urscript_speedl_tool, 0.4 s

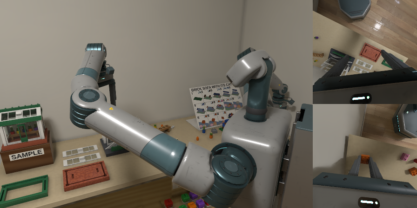R 744 703 1415, 0 100 0, -90 0 -44, 30. L -247 397 983, 0 100 0, -56 0 -83, 128. Base. Camera 1561, -1 35 94, 100 2 0

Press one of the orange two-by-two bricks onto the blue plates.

speedl(in_tool([-0.145, 0.131, -0.095, 0.00, -0.01, 0.09]), a=5) # right
rq_move(255) # right
speedl(in_tool([0.000, 0.000, 0.000, 0.00, 0.00, 0.00]), a=5) # left
rq_move(0) # left
set_base([0.000, 0.000, 0.000])
